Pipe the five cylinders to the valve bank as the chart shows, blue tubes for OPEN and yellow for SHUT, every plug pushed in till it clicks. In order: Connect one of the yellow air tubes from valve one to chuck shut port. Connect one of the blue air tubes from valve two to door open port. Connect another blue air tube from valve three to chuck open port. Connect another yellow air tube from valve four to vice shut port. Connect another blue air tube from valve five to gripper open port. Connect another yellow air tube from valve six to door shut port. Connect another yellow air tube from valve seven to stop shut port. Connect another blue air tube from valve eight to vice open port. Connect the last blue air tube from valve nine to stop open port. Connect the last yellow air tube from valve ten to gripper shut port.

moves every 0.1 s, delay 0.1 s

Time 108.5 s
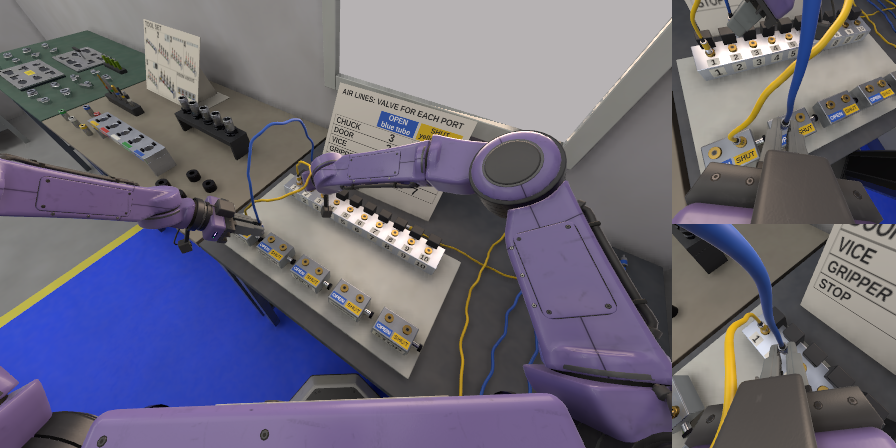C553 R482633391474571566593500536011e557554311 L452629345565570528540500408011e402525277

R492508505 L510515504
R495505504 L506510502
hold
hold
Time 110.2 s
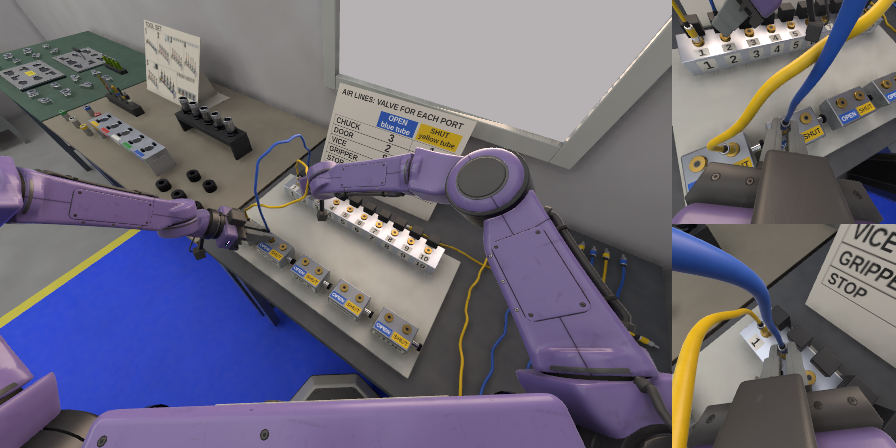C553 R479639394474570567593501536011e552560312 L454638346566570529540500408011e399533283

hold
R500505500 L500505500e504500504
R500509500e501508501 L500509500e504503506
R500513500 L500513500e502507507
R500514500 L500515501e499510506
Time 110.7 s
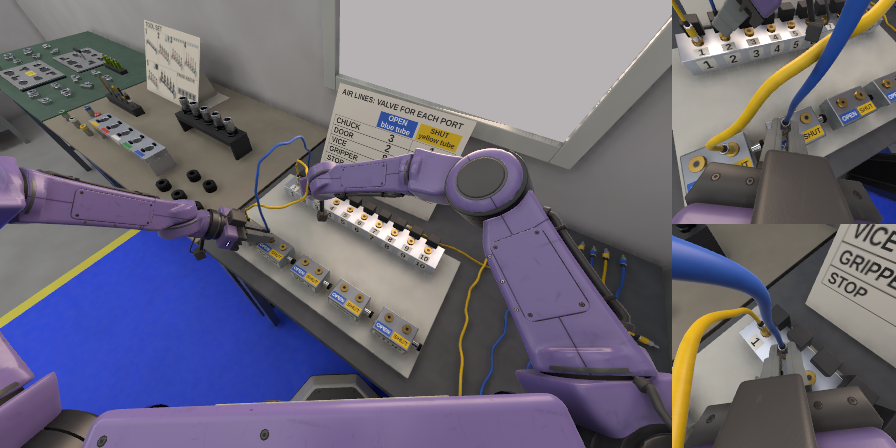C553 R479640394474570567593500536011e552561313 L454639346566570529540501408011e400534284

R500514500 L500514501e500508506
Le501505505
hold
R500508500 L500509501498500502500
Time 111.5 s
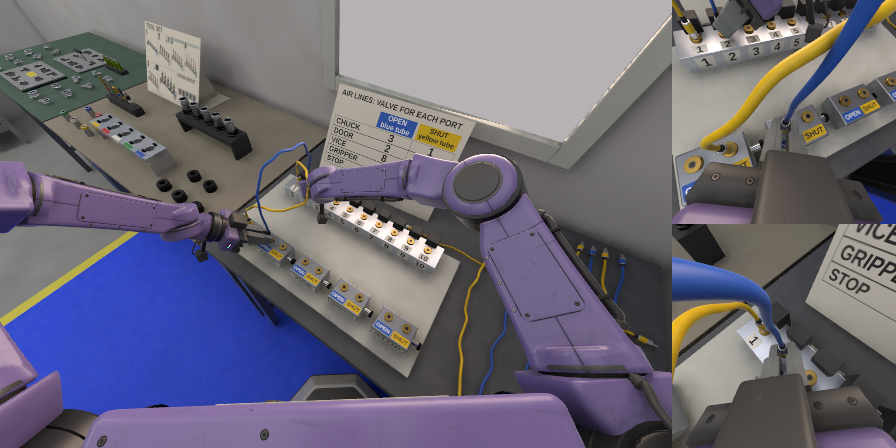C553 R479642395474569567593500536011e552563313 L454641347566569529540501408011e399536285

hold
R501498500
hold
L500499500
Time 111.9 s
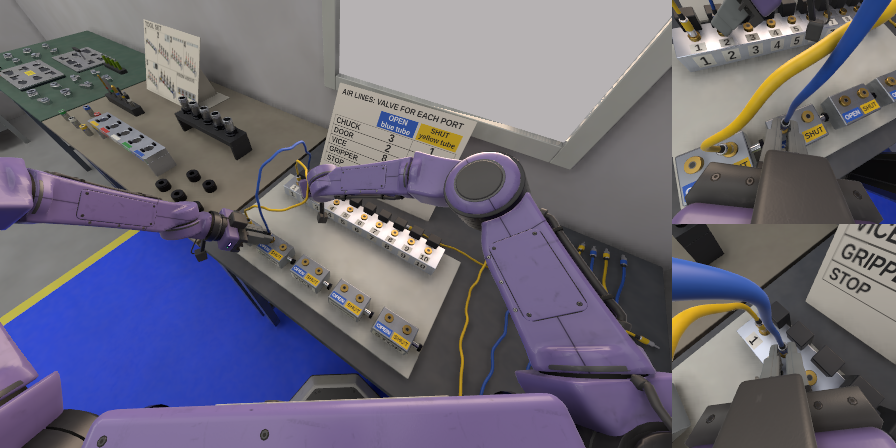C553 R479641394474570566593500536011e552562312 L454641346565570528539500408011e400534284

hold
hold
R501499500500500500514 L500499500500500500514
R501499500500500500508 L500499500500500500509
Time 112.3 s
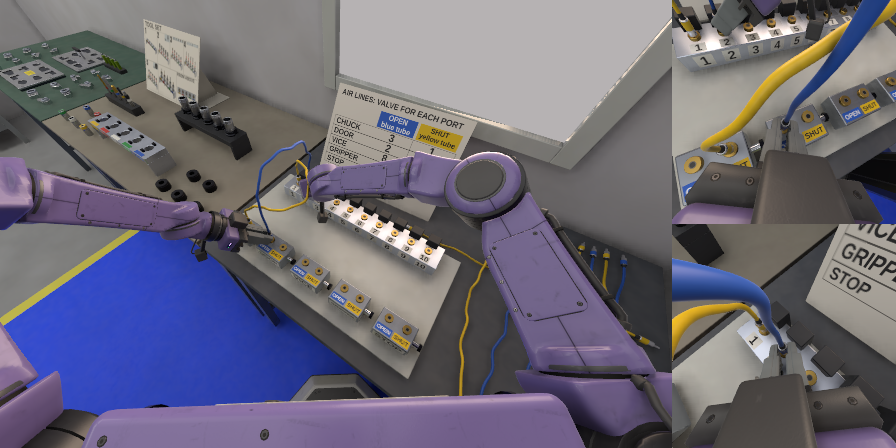C553 R479641394474571566593501536011e552562312 L454641346565571528540500408012e400534284

hold
R502500501
R502499497 L499498499
R504497491 L493493497
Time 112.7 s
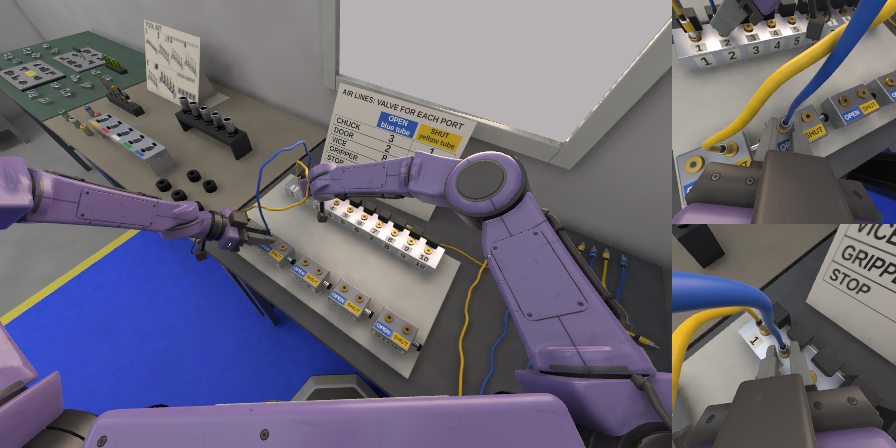C553 R479641394473570566593501537019e552562312 L454641346565570528540500408020e400534284

R508492481 L485484493
R511487470 L478474489
R514483462500500500505 L474465488499502502505
R517481459e529471493 L475459490499503504500
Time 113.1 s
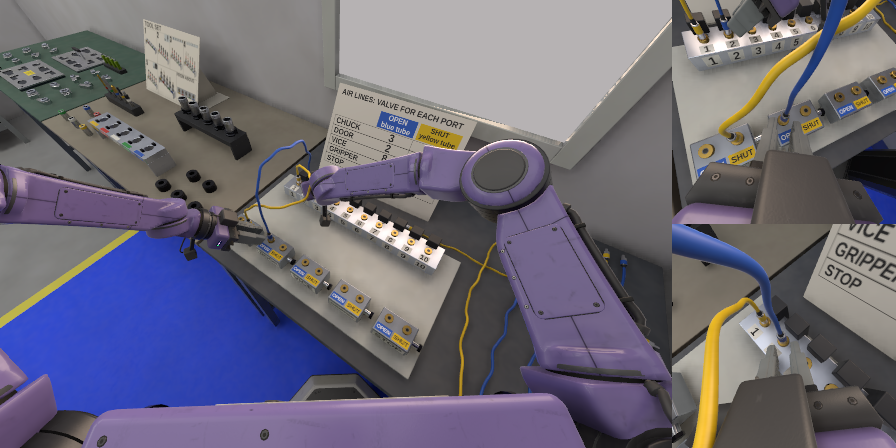C553 R482638388474570566593501536019e555557312 L449635343565571528540500408020e400531280

R517481458 L479454493497506507500
R517481458 L484450497496508510500
R516482458498500499500 L490445501495510513500e548463482
R514481458497500499500 L494440504495512516500e553466484
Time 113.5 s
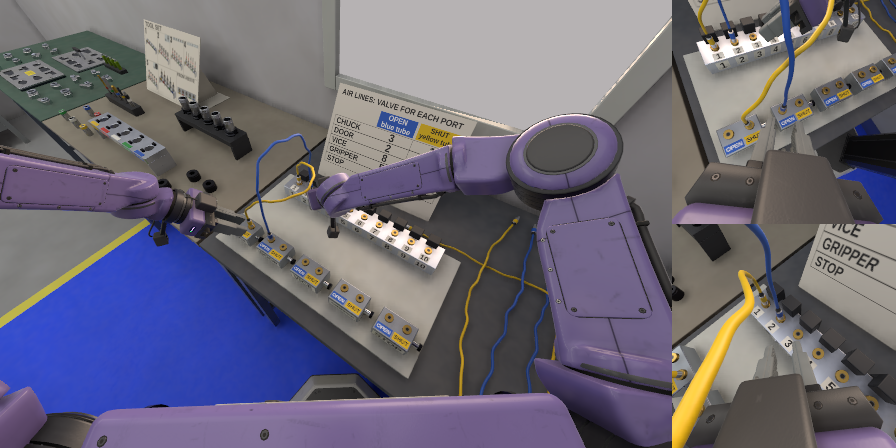C553 R487632374474570566593501536024e565548309 L443620341561576522534500406025e406519272

R511480458494500498500 L497437506495514518500e554472486
R508478458491500496500 L499435507496515519500e550478488
R505477459487500495500 L499435508496516520500e544484490
R502476459483500493500 L499435509497516520500e539489492
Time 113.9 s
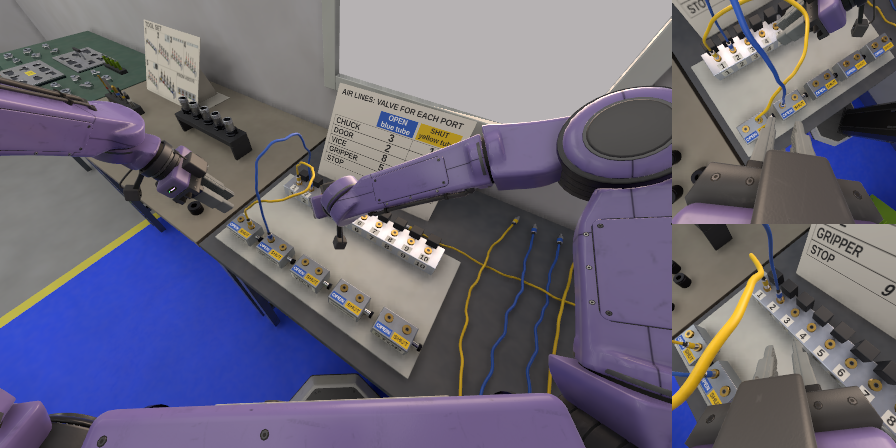C553 R491626363475574563593501536024e570539305 L441603343550586512522501402025e422509267

R500475459480499492500 L498434511497515520500
R497474458478499491500e502485489 L497434512498515520500
R496474458477499491500 L497434513499515521500
R496473458476499491500 L498434513500516521500
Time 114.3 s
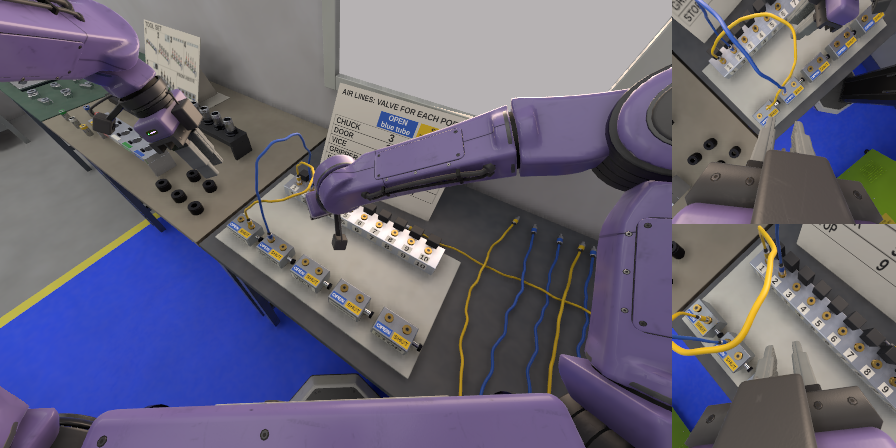C553 R492617348482588545593500537024e572530300 L440579347528596501502501400025e433506265

R497474462478498492500 L498440511501514519500
R497478468481498493500 L499450509501512515500
R497484478487499495500 L500465506501508511500
R497491487492499497500 L500481503501505506500
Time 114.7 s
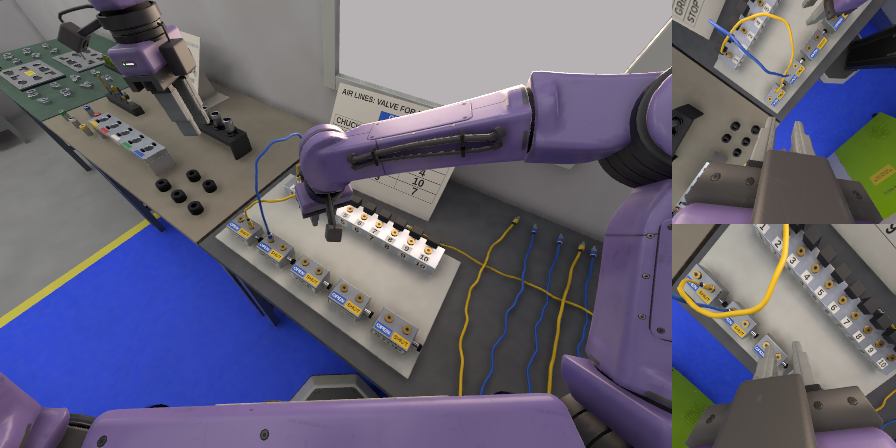C553 R491610337489596526593500538024e571528298 L439562350510599499489500401025e439506266

hold
hold
hold
hold
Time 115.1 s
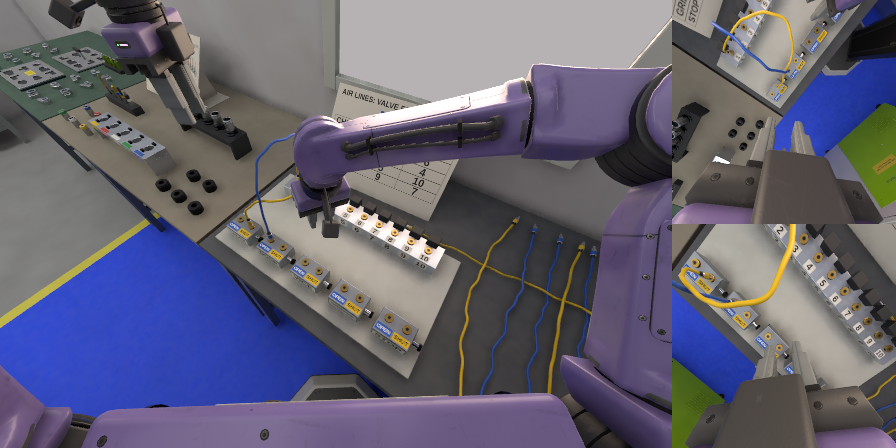C553 R491608334492598519592500538024e570527297 L439557351505600500484501401025e440507267

hold
B500500496
B500500490
B500500480
B499500472
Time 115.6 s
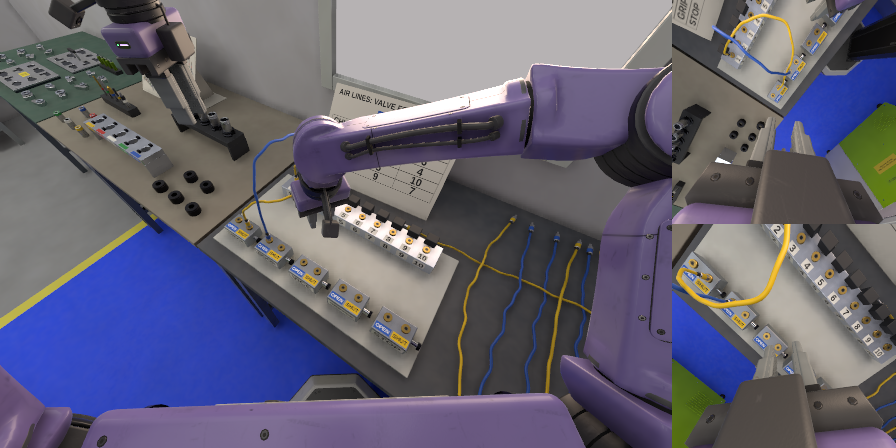C553 R491608334492598519592500538024e570527298 L440557351505600500484501401025e440507267

R502500500 L503499501 B499500464
B499500457
R502499500 B499500449
R501500501500501500500 B499500442
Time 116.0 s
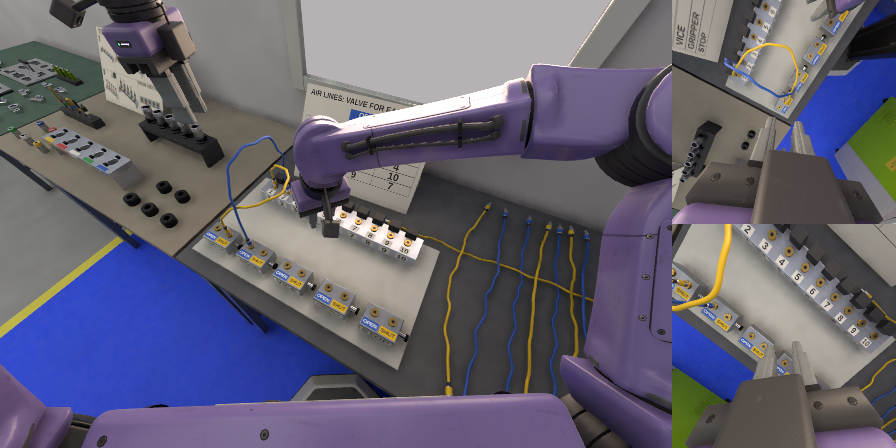C553 R491608334492598519592500538024e569527299 L440557351505600500484500401025e439507266

L501500500 B499500436
R501500500 B498500431
B498500426
B498500422
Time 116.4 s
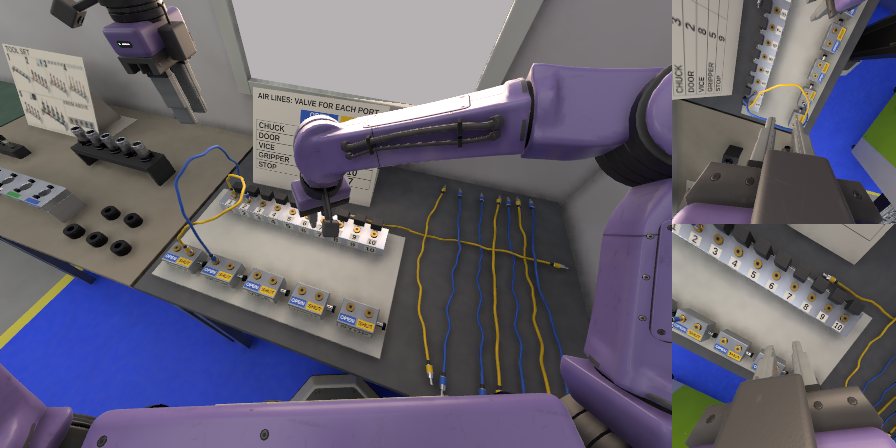C553 R491608334492598519593500538024e568527299 L440557351505600500484500401025e439507265

R501499499 B498500418
L501500500 B498500415
B498500413
B498500412
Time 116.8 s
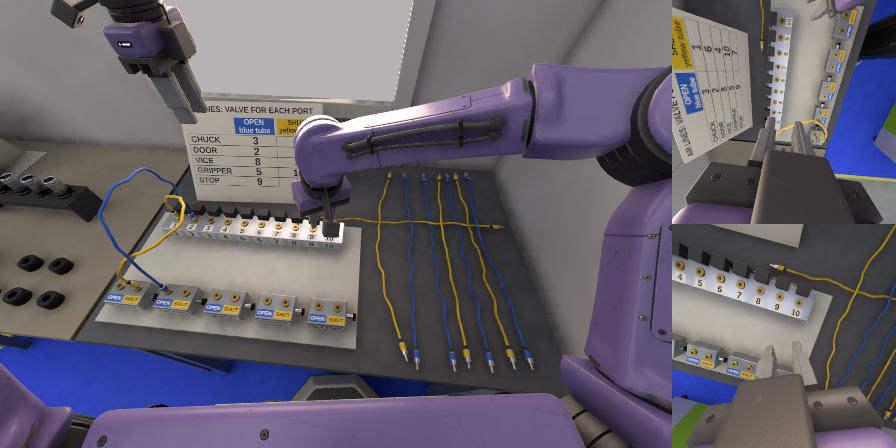C553 R491607334492598519593500538024e568527299 L440557351505600500484500401025e439507265

B498500411
B498500411
B498500412
B498500414
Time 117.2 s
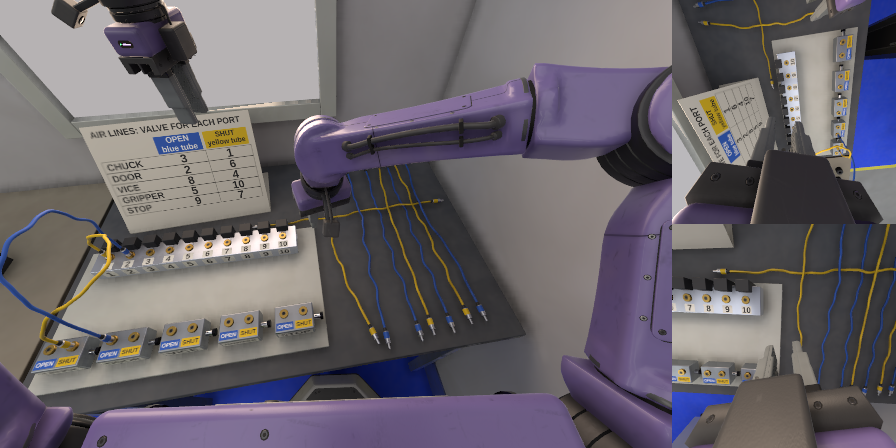C553 R491607334492598519593500538024e568527299 L440557351505600500484500401025e439507265

B498500417
B498500420
B499500425
B499500430
